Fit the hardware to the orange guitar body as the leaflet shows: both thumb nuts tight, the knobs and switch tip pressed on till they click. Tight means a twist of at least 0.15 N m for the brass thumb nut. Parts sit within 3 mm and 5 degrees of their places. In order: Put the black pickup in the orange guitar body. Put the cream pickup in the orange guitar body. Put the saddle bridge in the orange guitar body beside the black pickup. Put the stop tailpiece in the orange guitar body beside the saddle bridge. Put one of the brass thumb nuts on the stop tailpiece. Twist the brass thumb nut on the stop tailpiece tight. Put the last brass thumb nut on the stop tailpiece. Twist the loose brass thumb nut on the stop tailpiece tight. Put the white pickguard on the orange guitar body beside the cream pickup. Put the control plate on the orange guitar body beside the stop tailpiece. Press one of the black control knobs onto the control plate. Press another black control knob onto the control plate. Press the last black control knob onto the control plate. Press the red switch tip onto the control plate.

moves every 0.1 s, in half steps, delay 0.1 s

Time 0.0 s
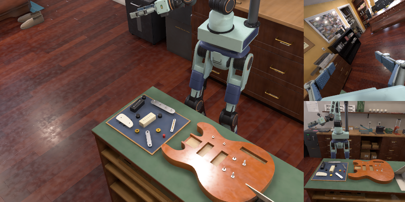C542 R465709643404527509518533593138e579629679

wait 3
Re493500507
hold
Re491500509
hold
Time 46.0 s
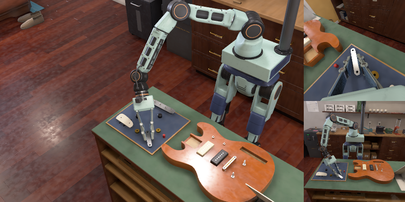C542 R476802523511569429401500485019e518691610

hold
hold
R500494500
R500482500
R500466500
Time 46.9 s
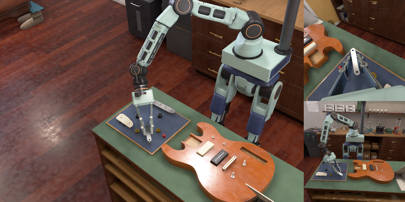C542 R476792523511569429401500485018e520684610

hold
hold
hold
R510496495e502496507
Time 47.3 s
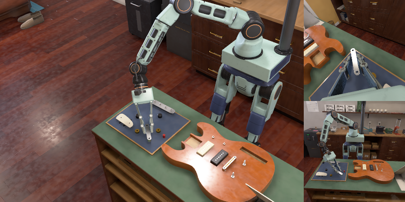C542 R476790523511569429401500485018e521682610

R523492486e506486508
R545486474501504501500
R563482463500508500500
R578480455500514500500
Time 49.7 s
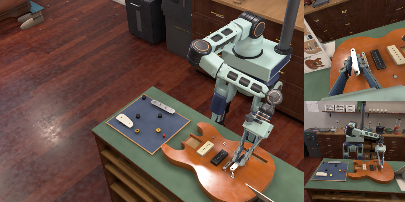C542 R571784468450569448428500569018e536713556

hold
hold
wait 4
R500502500
R500504500
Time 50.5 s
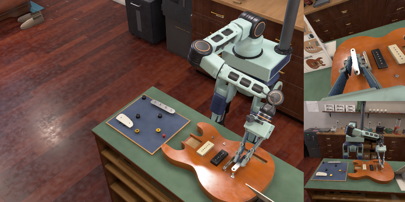C542 R571784468450569447427500569018e537713555

R501506499
R501506499
R500508500
R500510500
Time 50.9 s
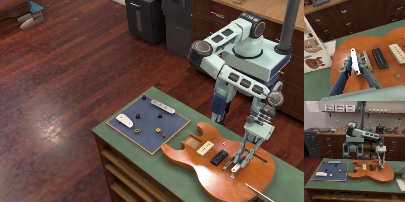C542 R571785468450569447428500569018e537714555

R500510500
R500508500
R501508501
R501510501
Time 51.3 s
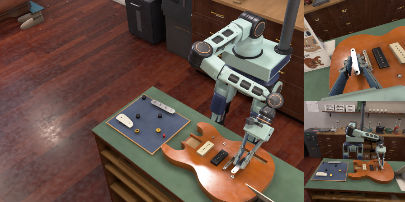C542 R571787468450569447427500569018e538714554

R500510500
R500508500
R499508501e500510500
R499510501e500510500
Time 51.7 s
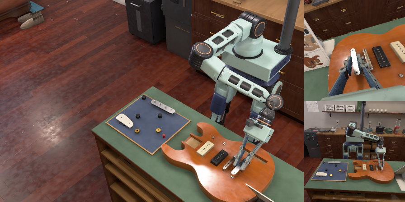C542 R572789468450569447427500569018e538715554

R500510500e501508499
R500510500e500508500
R500510500
R500510500
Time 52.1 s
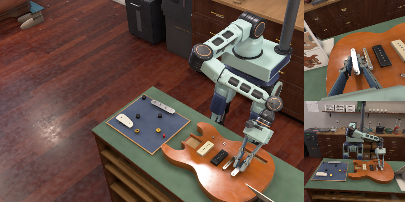C542 R571792468450569447427500569018e538718554

R500506500
hold
R501504501500500500500
hold
hold
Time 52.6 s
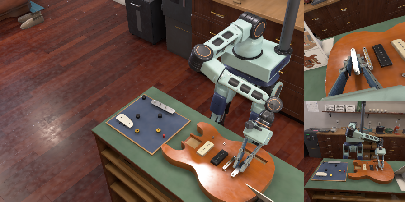C542 R571792468450569447428501569018e538718554

R500502500500500500514
R500500500500500500509
hold
hold
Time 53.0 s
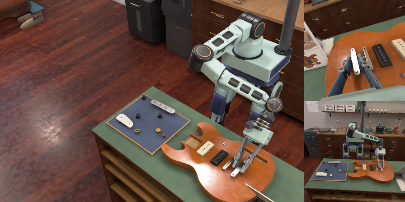C542 R571793468450569447428501569027e538718554

hold
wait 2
R500488500
R499476501
R496472504e492486509
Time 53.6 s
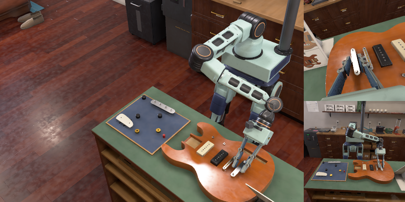C542 R571792468450569447428501569027e538717554

R489472509500498500513e485486516
R469476523501498499500e472482534
R449482538504500496500e455482556
R433490553510498492500e447478576
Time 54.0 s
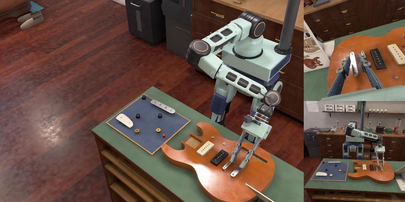C542 R568785471451569447427501568036e534713558

R422492559514496488500e441476595
R420494562518496484500e444476606
R420496562520496481500e455478603
R420500565523494480500e464482602
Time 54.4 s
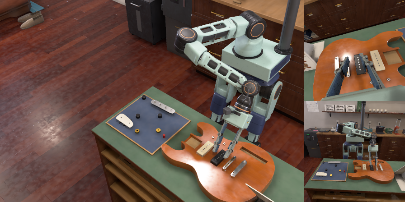C542 R552784483458578453425501567040e522708578

R420500562522494482500e472482596
R418502563522494482500e481492583
R420502562522494482500e487494574
R420504565525496482500e492496560
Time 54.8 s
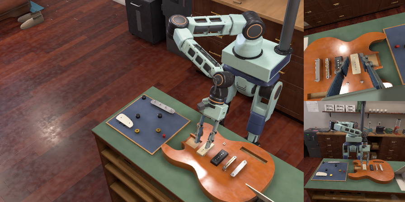C542 R534784497472590465423501563040e516705599

R418504563525496482500e494500551
R418506563523494483500e496506537
R420508565523494483500e497508527
R420508565523494483500e498508517
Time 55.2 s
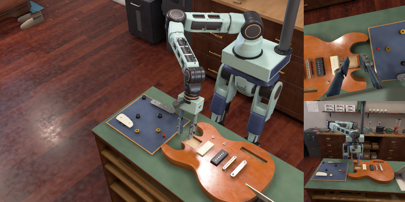C542 R516785511486597481420501560040e514706611

R420510562522494488500e499506507
R425512559518496489500e499508507
R433512553512498492500e499508510
R444510544508498497500e499508513
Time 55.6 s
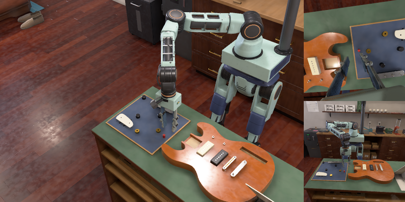C542 R499787525498600496418501557040e514708614

R455510535e499508516
R469508523e499506513
R482506514
hold
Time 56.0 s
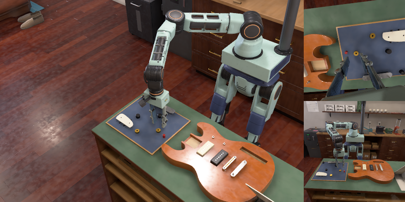C542 R489789533501600500417501556040e513710617

R499502501
hold
hold
hold
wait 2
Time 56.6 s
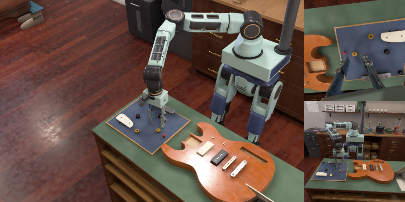C542 R488789534500600500417500556040e513710618

R499508499500500500496
R499518499
R499532499
R500542500
R500542500
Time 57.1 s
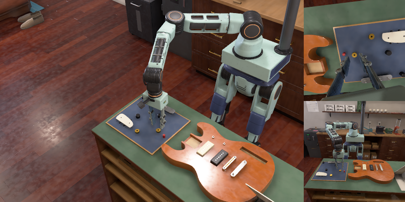C542 R487793534500600500417500556036e513711617

R500534500e499524499
R501522499
R501514499
R500506500
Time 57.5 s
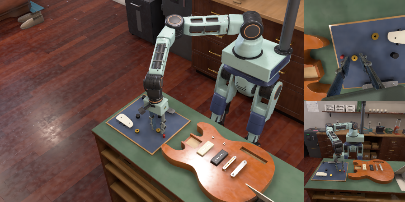C542 R488801534500600500417500556036e513716617

hold
hold
R500500500500500500475
hold
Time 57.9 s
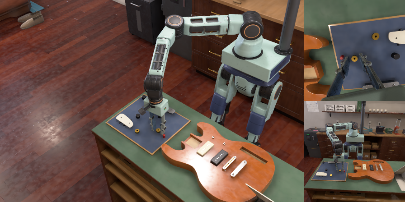C542 R488802534500600500417500556036e513716617

hold
hold
hold
hold
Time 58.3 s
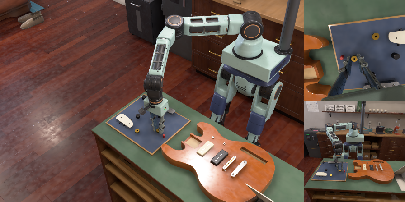C542 R488802534500600500417500556021e513716617

R500498500
R500488500
R500476500
R500460500
R500452500
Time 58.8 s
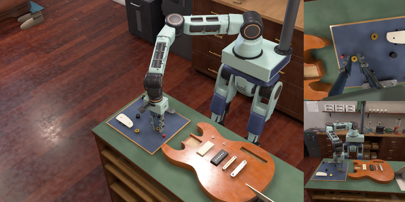C542 R488798534500600500417500556021e513715617

R500460500e502484504
R500474500
R500490500
hold
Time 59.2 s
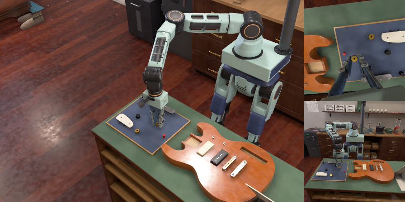C542 R488790534500600500417500556021e513711617

hold
R508496491
R522490479
R541486461
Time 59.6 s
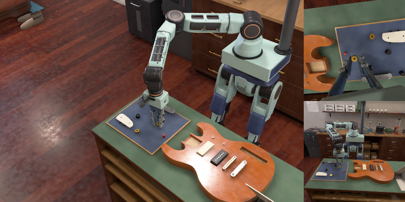C542 R489790532500600500418500557021e513710617

R557482443e502494456
R569480430500502500500e504494445
R576484425e507494436
R577486424500504500500e511492432
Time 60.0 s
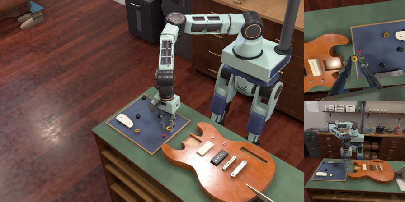C542 R502786519500600500418500557021e514708608

R580488424e514496431
R580488424499502499500e518496427
R578490423499504499500e522498425
R577492424e526500424
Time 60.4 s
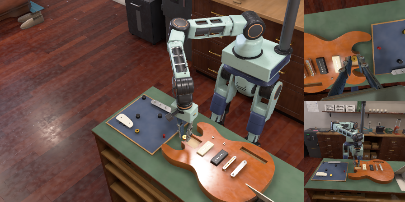C542 R519783502500600500419500559021e517707592

R578494423500502500500e533498419
R580494421499504501500e537500420
R578496423e541502422
R577498424499502499500e546504426
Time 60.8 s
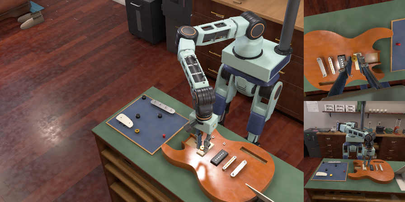C542 R537782485500600500421500561021e524706574

R578500423499504499500e553506424
R576504425e557508425
R570506431499502501500e559510432
R558506442e554510444
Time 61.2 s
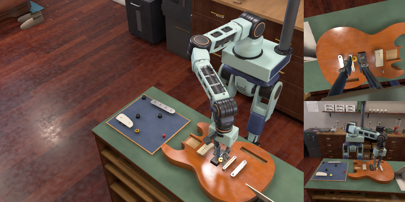C542 R554782469500600501422500563021e536708557

R546508455e543510458
R530506470
R517504481
R508502491
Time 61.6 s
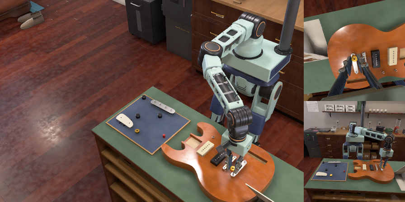C542 R563784460500600500423500563021e546710547

hold
hold
hold
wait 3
R500502500
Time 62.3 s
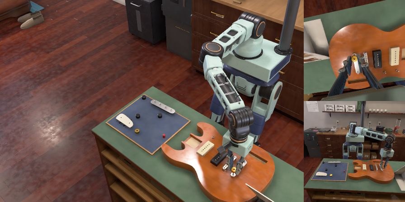C542 R563784459500600500422500563021e547710546

R500504500
R499506501
R499508501
R500508500
